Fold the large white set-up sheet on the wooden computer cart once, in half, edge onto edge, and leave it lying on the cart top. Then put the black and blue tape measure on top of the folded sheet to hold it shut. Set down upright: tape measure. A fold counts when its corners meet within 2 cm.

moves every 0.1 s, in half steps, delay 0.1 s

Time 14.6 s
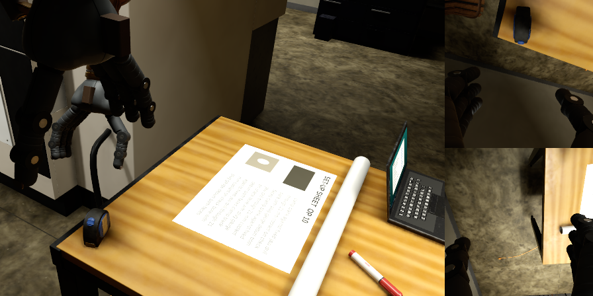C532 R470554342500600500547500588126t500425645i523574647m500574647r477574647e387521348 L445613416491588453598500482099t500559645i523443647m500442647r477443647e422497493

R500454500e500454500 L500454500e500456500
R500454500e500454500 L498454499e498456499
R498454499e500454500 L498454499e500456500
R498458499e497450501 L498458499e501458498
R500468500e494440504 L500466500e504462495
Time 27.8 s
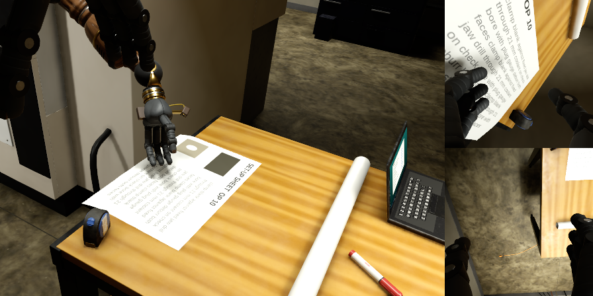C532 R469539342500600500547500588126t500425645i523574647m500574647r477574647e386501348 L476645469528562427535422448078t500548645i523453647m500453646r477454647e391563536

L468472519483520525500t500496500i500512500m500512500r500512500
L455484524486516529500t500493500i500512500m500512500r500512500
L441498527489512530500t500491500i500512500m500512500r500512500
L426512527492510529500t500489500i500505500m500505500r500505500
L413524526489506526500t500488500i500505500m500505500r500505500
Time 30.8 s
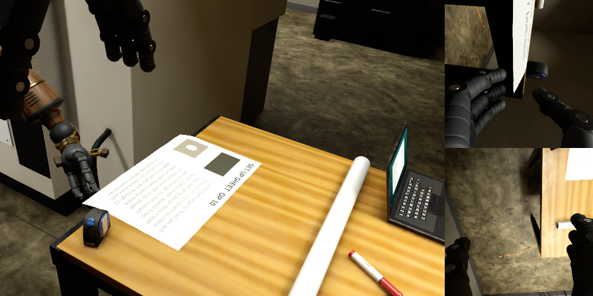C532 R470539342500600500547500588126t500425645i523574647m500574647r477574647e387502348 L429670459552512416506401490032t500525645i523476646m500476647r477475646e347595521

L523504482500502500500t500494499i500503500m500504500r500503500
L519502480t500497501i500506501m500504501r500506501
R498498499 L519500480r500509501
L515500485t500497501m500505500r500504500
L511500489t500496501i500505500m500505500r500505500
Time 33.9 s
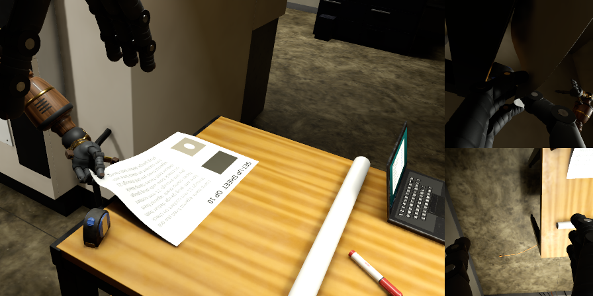C532 R470539342500600500547500588126t500425645i523574647m500574647r477574647e386502348 L437657456552487416526408530000t500506645i523503645m500491649r477502644e351600518

L504466510467498516500
L506468511468498515500
L509468515468498515500
L508468517467498516500
L509468519467496516500
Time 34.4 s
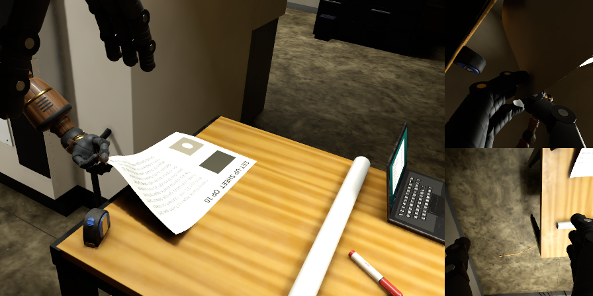C532 R469539342500600500547500588126t500425645i523574647m500574647r477574647e386501348 L439647459557470423538427557000t500506645i523503645m500491649r477502644e350600517

L511468520467496516500
L513468521467498516500
L512468523467498516500
L511468524467496516500
L513466525469496517500
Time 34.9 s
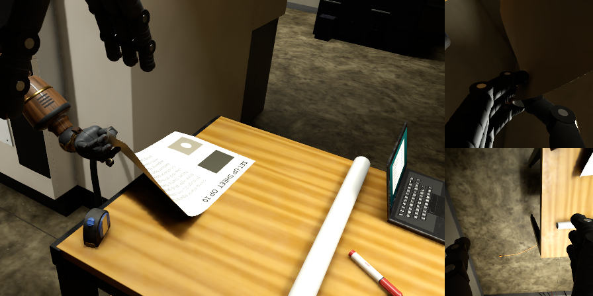C532 R469539342500600500547500588126t500425645i523574647m500574647r477574647e386502348 L442637466565457437547458578000t500506645i523503645m500491650r477502644e349598519

L516466529469498517500
L517466531469498517500
L517472531469498517500
L519478532469500517500
L518482534468500519500
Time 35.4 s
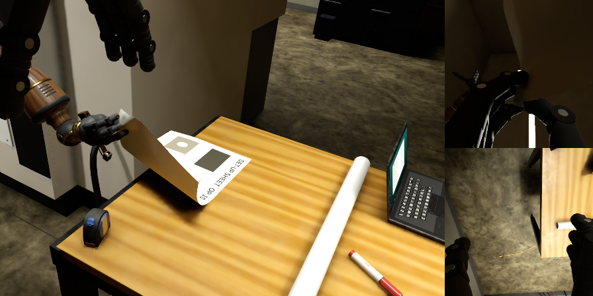C532 R469539342500600500547500588126t500425645i523574647m500574647r477574647e386502348 L447629474574453452550491586000t500506645i523503645m500491650r477502644e349594523

L518484534468500519500
L520488535467498516500
L520492535469498517500
L519494532468500519500
L517498531468500519500
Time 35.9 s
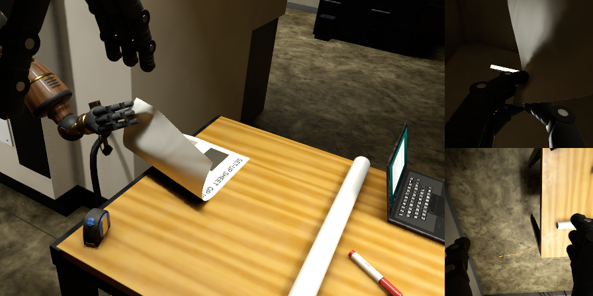C532 R469539342500600500547500588126t500425645i523574647m500574647r477574647e386502348 L453625484582454466549525584000t500506645i523503645m500491650r477502644e350590527

L517504531469500517500
L517506531469500517500
L517506531468498519500
L516508529468498519500
L516512529469500517500
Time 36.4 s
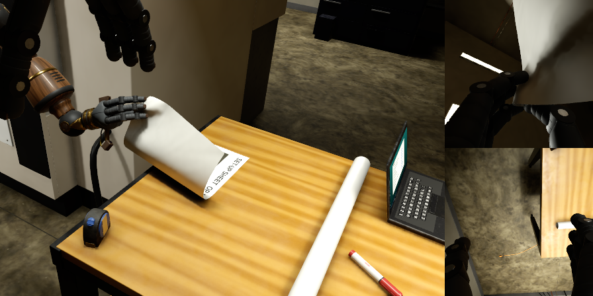C532 R470539342500600500547500588126t500425645i523574647m500574647r477574647e386502348 L458627493590461480541557571000t500506645i523503645m500491650r477502644e352587529

L515512530469500517500
L517514531468500519500
L518518529468500519500
L517522531470498520500
L517522531470498520500
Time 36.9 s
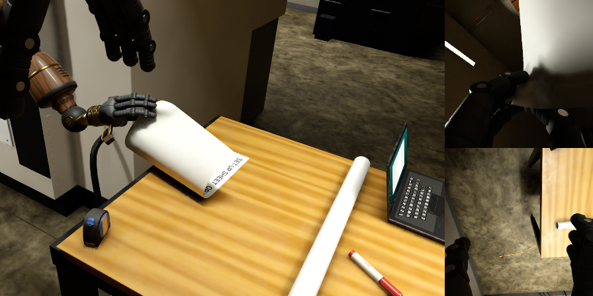C532 R469539342500600500547500588126t500425645i523574647m500574647r477574647e386502348 L463632502596472490529582550000t500506645i523503645m500491650r477502644e354584531

L517520531472498521500
L517520531473496523500
L517520531472496525500
L517520531475498524500
L515516526479498519500
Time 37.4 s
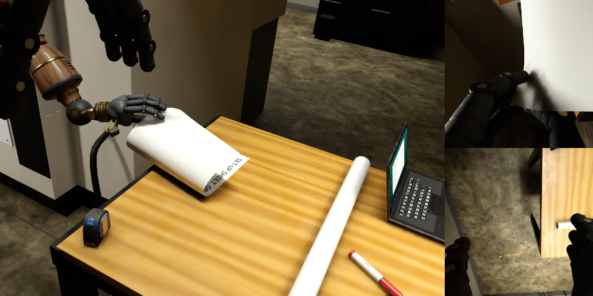C532 R469539342500600500547500588126t500425645i523574647m500574647r477574647e386502348 L468638511600491497509596526000t500505645i523503645m500490650r477502644e360577536

L512510518486498513500
L504506510
hold
hold
hold
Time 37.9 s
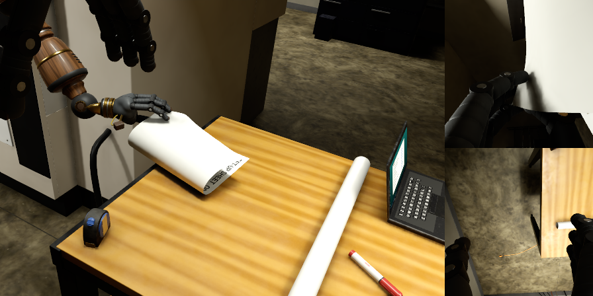C532 R470539342500600500547500588126t500425645i523574647m500574647r477574647e386502348 L470640514600499498501598517000t500505645i523503645m500490650r477502644e362575537

hold
hold
L507504509496500505500
L513510521489500511500
L518514534487498514500
L523520542485498515500
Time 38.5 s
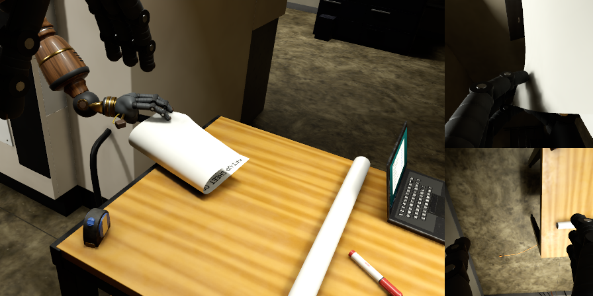C532 R469539342500600500547500588126t500425645i523574647m500574647r477574647e386502348 L471642516600503498497599514000t500505645i523503645m500490650r477502644e364573538

L522522546484500517500
L519522547486500518500
L514522549489500515500
L509524550490498513500
L508524549493498512500
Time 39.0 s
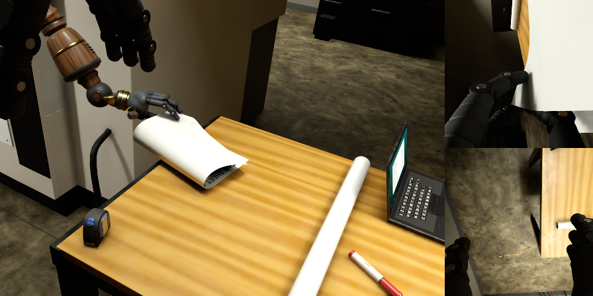C532 R470539342500600500547500588126t500425645i523574647m500574647r477574647e386502348 L477649530598519497481598500000t500505645i523503645m500490650r477502644e371568539

L506524548495500511500
L506526548496502509500
L506528548498500510500
L508528547498500510500
L510528543498500510500
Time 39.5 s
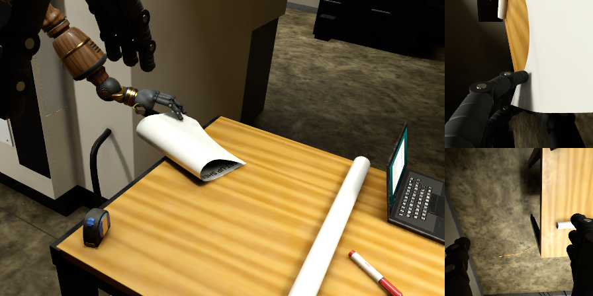C532 R470539342500600500547500588126t500425645i523574647m500574647r477574647e386502348 L479656543596528496472596496000t500505645i523503645m500490650r477502644e371573537

L509524534499500508500
L508516523
L504508510501500503500
hold
hold
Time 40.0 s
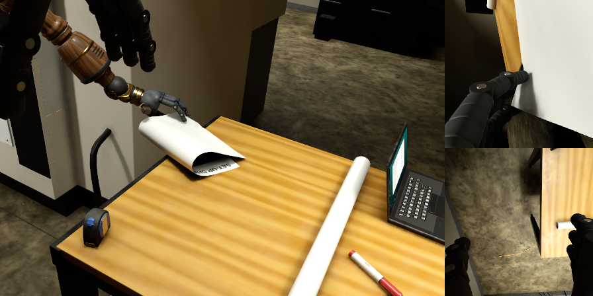C532 R470539342500600500547500588126t500425645i523574647m500574647r477574647e386502348 L481661550594533495467594495000t500505645i523503645m500490650r477502644e372577535

hold
hold
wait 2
L489486485503500493500
L477470466508500486500
L465456448515500480500
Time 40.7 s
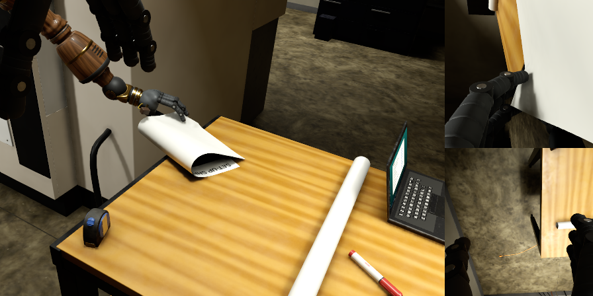C532 R470539342500600500547500588126t500425645i523574647m500574647r477574647e386502348 L480659547595530496470595497000t500505645i523503645m500490650r477502644e372576535

L458448439522500474500
L456448436524500473500
L460448435525500472500
L465450440525502472500
L468454443527504472500
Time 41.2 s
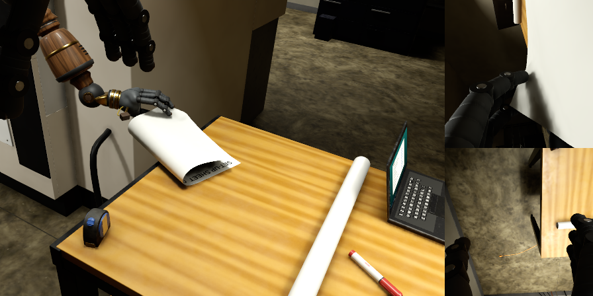C532 R469539342500600500547500588126t500425645i523574647m500574647r477574647e386502348 L469645531600508500492598517000t500505645i523503645m500490650r477502644e366569540

L473458445526506474500
L474460448526506474500t500492496
L477462451528508475500
L481464453528510475500
L484466456527510477500
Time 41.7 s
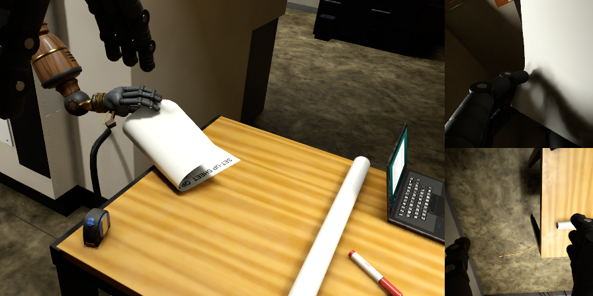C532 R469539342500600500547500588126t500425645i523574647m500574647r477574647e386502348 L461633515598483492519588544000t500505644i523503645m500490650r477502644e359572538

L485468459528512479500
L487470460528512479500
L489472460527512477500
L490472463527512477500
L491474466528512479500
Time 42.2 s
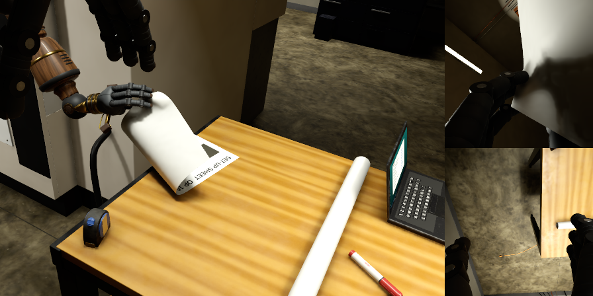C532 R469539342500600500547500588126t500425645i523574647m500574647r477574647e386502348 L458624504591468476540567562000t500504644i523503645m500490650r477502644e358574538

L494476467528512479500
L496478468528512479500
L498482475522510483500
L498488484514506488500
L499492491507504494500
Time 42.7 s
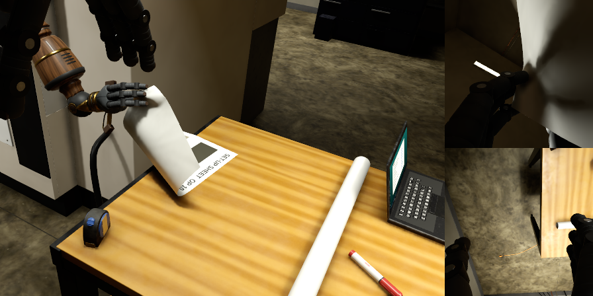C532 R470539342500600500547500588126t500425645i523574647m500574647r477574647e386502348 L457619496583461460555545570000t500504644i523503645m500490650r477502644e361573538

L499496497
hold
hold
L497500486508498497500
L494502467518496494500
L491502449525496491500
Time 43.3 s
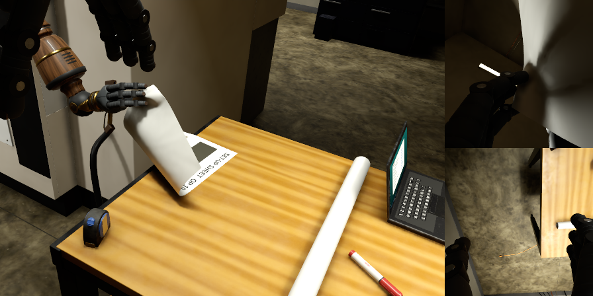C532 R470539342500600500547500588126t500425645i523574647m500574647r477574647e386502348 L456619494582461458556540572000t500504644i523503645m500490650r477502644e361573538

L489502439531494489500
L490504435534492486500
L493506434536492487500
L495506435536494487500
L497506440535494489500
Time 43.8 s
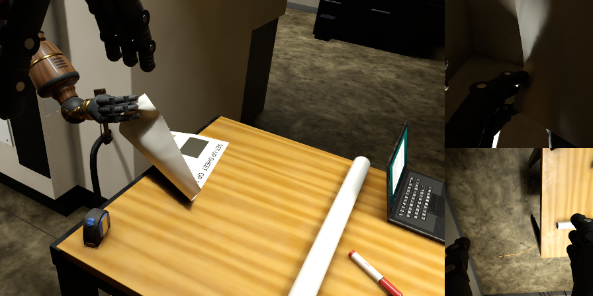C532 R469539342500600500547500588126t500425645i523574647m500574647r477574647e386502348 L454621476581466452554510584000t500504644i523503645m500490650r477502644e356579535

L498510443535494489500
L500512444535494489500
L504514443533492488500
L508512440533490488500
L515512435533488488500
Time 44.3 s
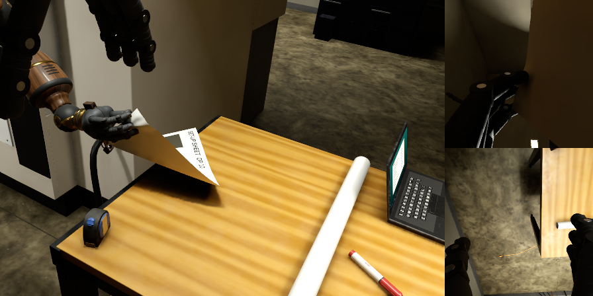C532 R469539342500600500547500588126t500425645i523574647m500574647r477574647e386502348 L455624460581472449546476585000t500504644i523503645m500490650r477502644e351589528

L520510428535490489500
L527508420535492489500
L532508420534494492500
L522504448521496496500
hold
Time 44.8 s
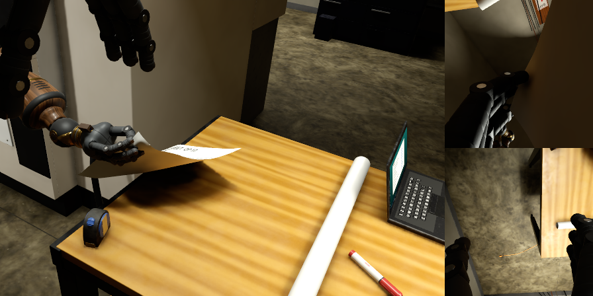C532 R469539342500600500547500588126t500425645i523574647m500574647r477574647e386502348 L462627440583480449535447577000t500504644i523503645m500490650r477502644e348603513

hold
hold
hold
hold
hold
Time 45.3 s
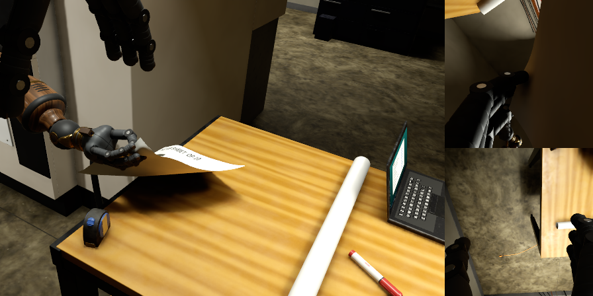C532 R469539342500600500547500588126t500425645i523574647m500574647r477574647e386502348 L462627440583481448535446576000t500504644i523503645m500490650r477502644e348603513

hold
hold
hold
hold
hold
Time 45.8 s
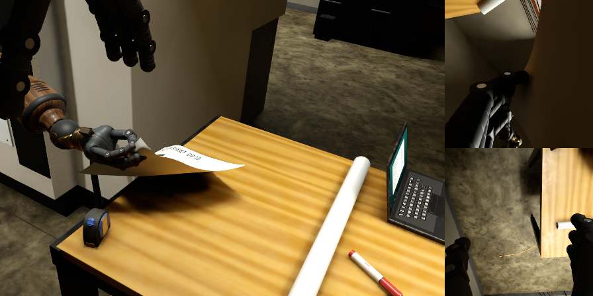C532 R469539342500600500547500588126t500425645i523574647m500574647r477574647e386502348 L462627440583481448535446577000t500504644i523503645m500490650r477502644e348603513

L509500495507502499500
L517502490516506498500
L529504484523508497500
L537508479530508495500
L548510473535506495500
L554512469534502497500
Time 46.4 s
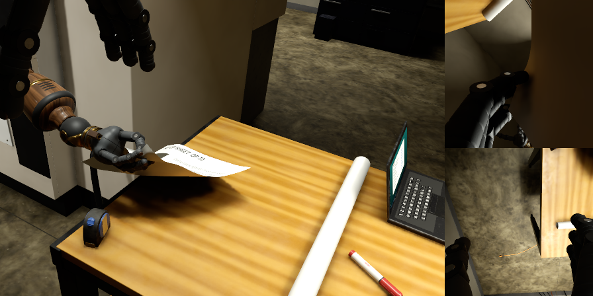C532 R469539342500600500547500588126t500425645i523574647m500574647r477574647e386502348 L468628436580488441537433565000t500504644i523503645m500490650r477502644e355603514

L558516466533498499500
L561520463535492500500
L565524460533488503500
L565528458530486506500
L564530462529482508500
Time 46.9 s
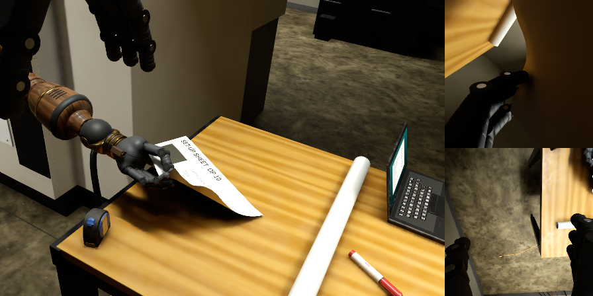C532 R469539342500600500547500588126t500425645i523574647m500574647r477574647e386502348 L485634427582506444534416542000t500504644i523503645m500490650r477502644e365611502

L560530465528480510500
L557532468525478513500
L551532472522480514500
L531520483513488510500
L509506495505496504500
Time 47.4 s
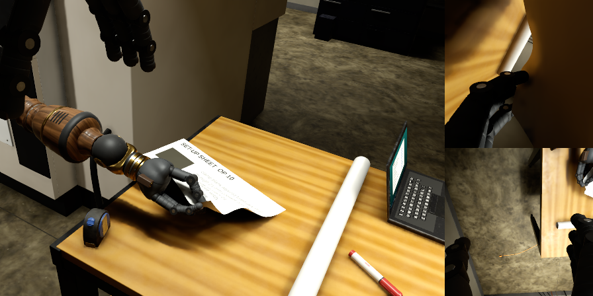C532 R470539342500600500547500588126t500425645i523574647m500574647r477574647e386502348 L502644417590527464537411526000t500504644i523503645m500490650r477502644e374620477

hold
hold
hold
hold
hold
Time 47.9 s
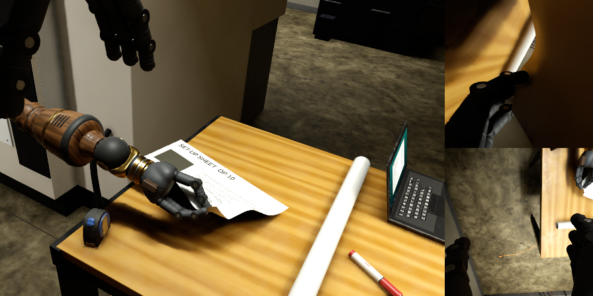C532 R469539342500600500547500588126t500425645i523574647m500574647r477574647e386502348 L502644417590528465537411525000t500504644i523503645m500490650r477502644e374620477

hold
hold
hold
L500498500
hold
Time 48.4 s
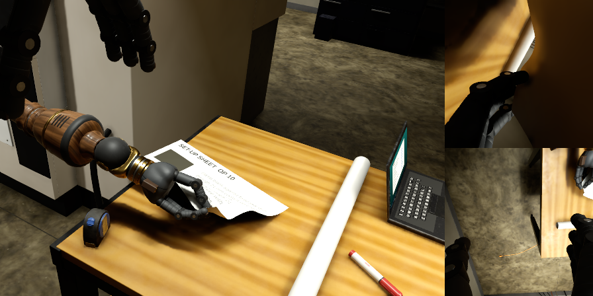C532 R469539342500600500547500588126t500425645i523574647m500574647r477574647e386502348 L502644417590528465537411525000t500504644i523503645m500490650r477502644e374620477

hold
hold
L505508493506496502500
L512518488510492507500
L519526480515490511500
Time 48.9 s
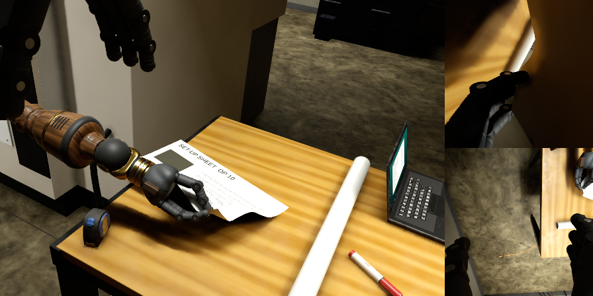C532 R469539342500600500547500588126t500425645i523574647m500574647r477574647e386502348 L504646416590531469539411523000t500504644i523503645m500490650r477502644e376620473

L524530473518488514500
L525532472520486515500
L522528473520488515500
L517522481519492512500
L512514488513494510500
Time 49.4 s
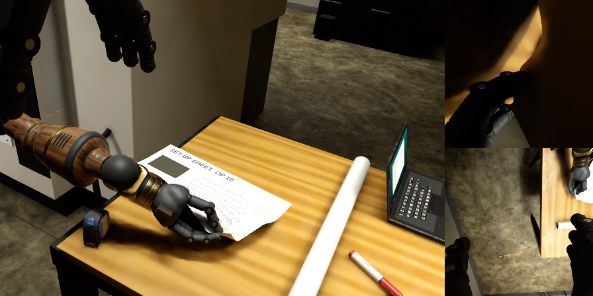C532 R470539342500600500547500588126t500425645i523574647m500574647r477574647e386502348 L510654409587546485548413512000t500504644i523503645m500490650r477502644e383620457

L505506493
hold
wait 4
Lt500495498i500498500m500511495r500498501
Lt500503499i500490501m500503496r500490502
Lt500513501i500483502m500495497r500483502
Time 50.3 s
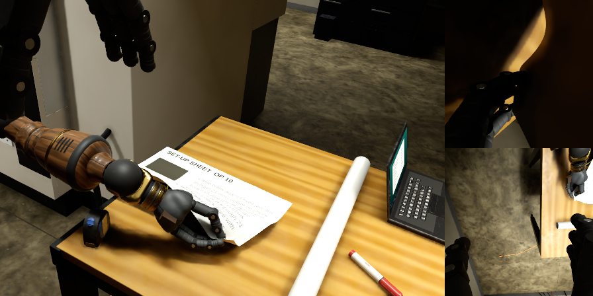C532 R470539342500600500547500588126t500425645i523574647m500574647r477574647e386502348 L511655409586549487550414511000t500504644i523500645m500490649r477500645e384620454

Lt500516501i500483501m500492497r500483501
Lt500516502i500487501m500491499r500487501
Lt500508500
Lm500498500
Li500498500
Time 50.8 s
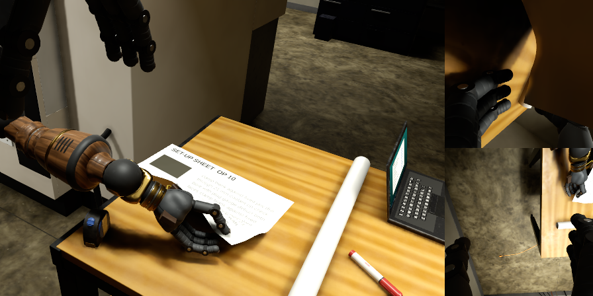C532 R470539342500600500547500588126t500425645i523574647m500574647r477574647e386502348 L511655409586549487550414511021t500520645i523482647m500481647r477482647e384620454

L494498498t500505500i500494500m500495500r500494500
L486498492i500494500
L477496484
L467496475
L462492473t500507500i500493500m500493500r500493500
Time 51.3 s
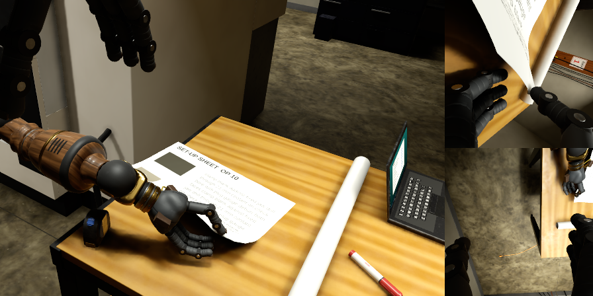C532 R470539342500600500547500588126t500425645i523574647m500574647r477574647e386502348 L506655405586549487550414511030t500525645i523476647m500477647r477477647e380621452

L458488471t500511500i500489500m500489500r500489500
L459480469
L458474467t500507500
L462472471
L470480479
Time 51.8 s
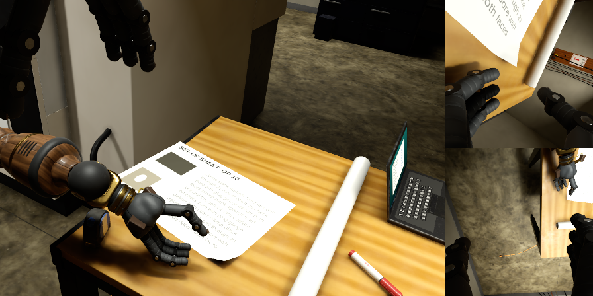C532 R469539342500600500547500588126t500425645i523574647m500574647r477574647e386502348 L495649397586549487550414511051t500535645i523466647m500466647r477466647e369622446

L482486486
hold
hold
hold
hold
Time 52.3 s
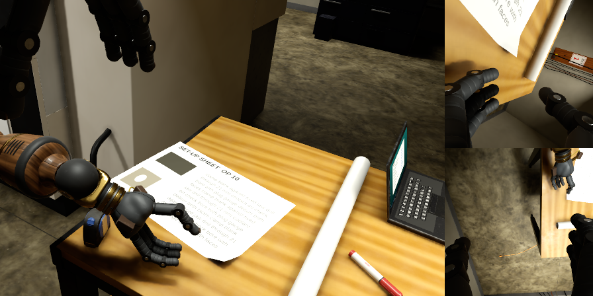C532 R470539342500600500547500588126t500425645i523574647m500574647r477574647e386502348 L493648395586549487550414511052t500536645i523466647m500466647r477466647e367622444

hold
L506484518501492503500t500508500i500492500m500492500r500492500
L512468538500482504500t500517500i500484500m500483500r500483500
L518462555499474508500t500522500i500478500m500478500r500478500
L522464570500470511500
